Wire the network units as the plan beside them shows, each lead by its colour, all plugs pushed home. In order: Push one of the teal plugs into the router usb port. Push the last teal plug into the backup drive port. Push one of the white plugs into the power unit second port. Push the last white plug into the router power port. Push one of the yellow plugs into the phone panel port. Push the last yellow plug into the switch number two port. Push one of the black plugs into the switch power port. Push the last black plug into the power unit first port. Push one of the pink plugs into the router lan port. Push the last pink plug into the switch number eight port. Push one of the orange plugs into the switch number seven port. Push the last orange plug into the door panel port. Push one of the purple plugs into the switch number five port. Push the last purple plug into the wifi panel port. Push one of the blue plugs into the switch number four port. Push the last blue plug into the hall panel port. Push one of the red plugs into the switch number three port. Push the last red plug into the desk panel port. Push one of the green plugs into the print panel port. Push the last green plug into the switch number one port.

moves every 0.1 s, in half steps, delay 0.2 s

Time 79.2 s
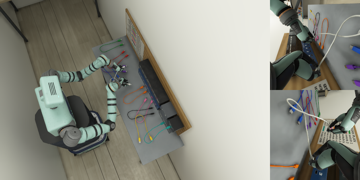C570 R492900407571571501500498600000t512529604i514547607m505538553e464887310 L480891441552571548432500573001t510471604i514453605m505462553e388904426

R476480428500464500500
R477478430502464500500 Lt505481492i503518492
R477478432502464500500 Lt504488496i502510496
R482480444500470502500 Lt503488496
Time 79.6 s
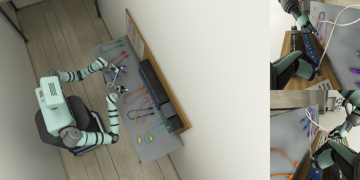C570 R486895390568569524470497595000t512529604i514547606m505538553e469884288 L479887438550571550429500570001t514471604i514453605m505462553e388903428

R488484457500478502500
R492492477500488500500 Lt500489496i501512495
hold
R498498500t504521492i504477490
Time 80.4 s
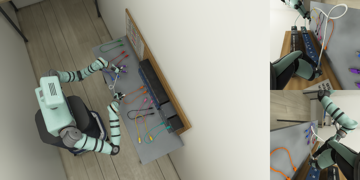C570 R483892381563569535454496589001t514529605i513547607m505538553e471879275 L479887438550571550429500570002t515472604i513452605m505462553e388903428

L496498498
hold
hold
hold
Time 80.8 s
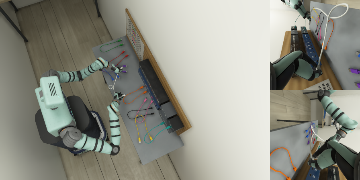C570 R483892381563569535454496589002t515528605i513547606m505538553e471879275 L478887438550571550429500570002t515472604i513452605m505462553e388903428

hold
Lt499489497
B500499500
B500493500
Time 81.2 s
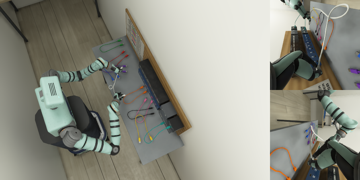C570 R483892381563569535454496589002t515528605i513547606m505538553e471879275 L478887438550571550429500570002t515472604i513452605m505462553e388903428

B500483500
B499473500
Rt500516495 B499464500
B500456501
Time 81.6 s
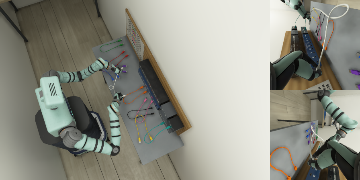C570 R485892378563569535454497589002t515528605i513547606m505538553e474878269 L480887435550571550429501570002t514472604i513453605m505462553e391903421

B500448501
L500498500 B499442501
B499438500
B499435500
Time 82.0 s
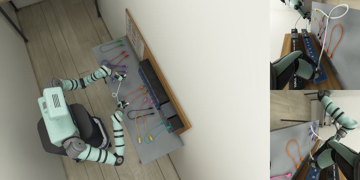C570 R494892358563569535454496589001t515529605i513546606m505538553e483879249 L489887415550571550429501570002t514472604i513453605m505462553e400903401

B499433501
B499432501
B499434500
B499437500
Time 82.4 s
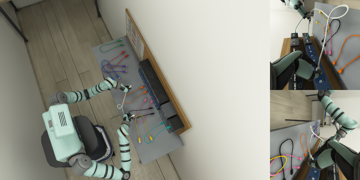C570 R506892332563569536454496589001t515528605i513547606m505538553e496879223 L501887389549571550428500570002t514472604i513453605m505462553e412903375

B499441501
R496496504500500500500t499517494 Lt499488496i502512496 B499447501
B500454500
R494496505 B500462500
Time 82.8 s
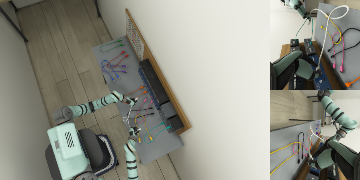C570 R518892307562569536454496589002t514528605i513547606m505538553e507879200 L512887364549571551428500570002t514472604i513453605m505462553e423903351

B499471501
B499481500
B500491500
hold
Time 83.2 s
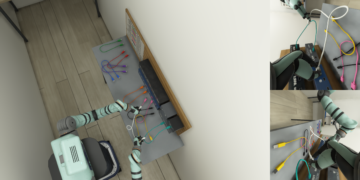C570 R524892293562569536454496588002t513528605i513547606m505538553e512879188 L519887350549571551428500570002t512472604i513452606m505462553e428903340

hold
hold
hold
hold
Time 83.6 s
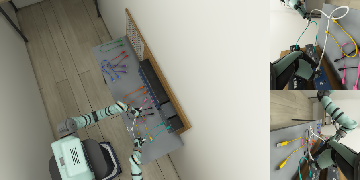C570 R524892293562569536454496588002t512528605i513547606m505538553e513879187 L519887350549571550428501570002t512472604i513452606m505462553e429903339

hold
hold
hold
Lt502488496
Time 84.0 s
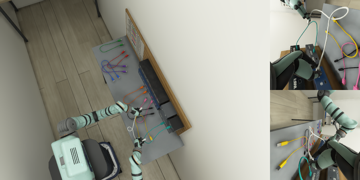C570 R524892293562569536454496588002t512528605i513547606m505538553e513879187 L519887349549571551428500570002t512472604i513452606m505462553e429903339

hold
Rt503517494i502486495
hold
hold
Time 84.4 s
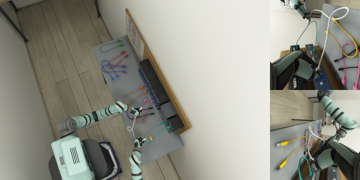C570 R524892293562569536454496588002t512528605i513547606m505538553e513879187 L519887350549571550428500570002t512472604i513452606m505462553e429903339

hold
hold
Ri502488496
hold
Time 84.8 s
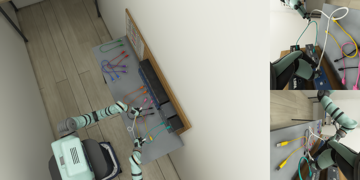C570 R524892293562569536454496588002t512527605i513546606m505538553e513879187 L519887350549571550428500570002t512472604i513452606m505462553e429903339

hold
hold
hold
hold
